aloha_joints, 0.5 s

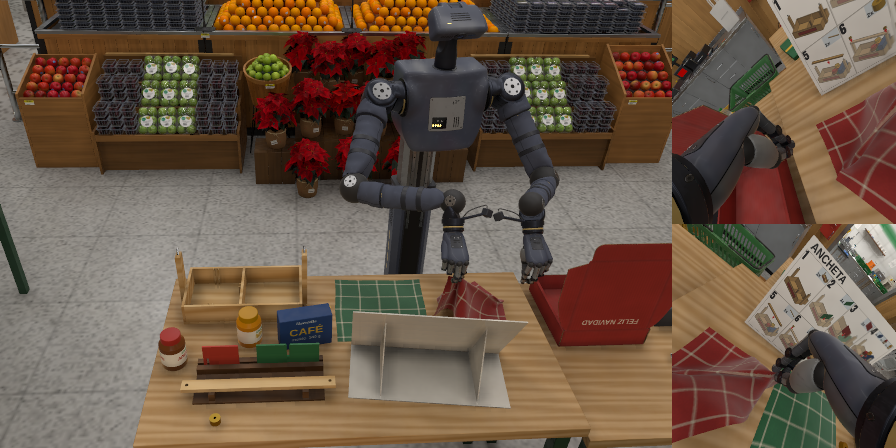R joints 50 26 -61 94 22 -83 64, 604 -110 158, 0 0 -100, 99 -15 0, 0, tips 14 39 125, 25 48 125, 6 50 126, -10 43 56, -22 42 51. L joints 40 17 -42 86 19 -75 34, 629 99 144, 0 0 -100, -99 11 0, 0, tips 15 -42 124, 23 -49 125, 6 -50 125, -10 -41 60, -21 -41 54. Torso joints 852. Base. Camera 1831 -747 1231, -81 18 -56, 20 98 2
[0.706, 0.303, -0.739, 1.503, 0.328, -1.311, 0.589, 0.00, 0.015, -0.042, 0.124, 0.023, -0.049, 0.125, 0.006, -0.050, 0.125, -0.010, -0.041, 0.060, -0.021, -0.041, 0.054, 0.875, 0.452, -1.063, 1.633, 0.383, -1.443, 1.110, 0.00, 0.014, 0.039, 0.125, 0.025, 0.048, 0.125, 0.006, 0.050, 0.126, -0.010, 0.043, 0.056, -0.022, 0.042, 0.051, 0.852, 0.000, 0.000, 0.000]

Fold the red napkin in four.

[0.519, 0.184, -0.803, 1.456, -0.014, -1.300, 0.935, 0.45, 0.015, -0.017, 0.124, 0.024, -0.076, 0.126, 0.006, -0.076, 0.125, -0.010, -0.041, 0.064, -0.021, -0.039, 0.060, 0.876, 0.451, -1.064, 1.631, 0.383, -1.443, 1.109, 0.00, 0.017, 0.056, 0.118, 0.022, 0.040, 0.121, 0.005, 0.041, 0.122, -0.011, 0.042, 0.056, -0.021, 0.041, 0.051, 0.852, 0.000, 0.000, 0.000]
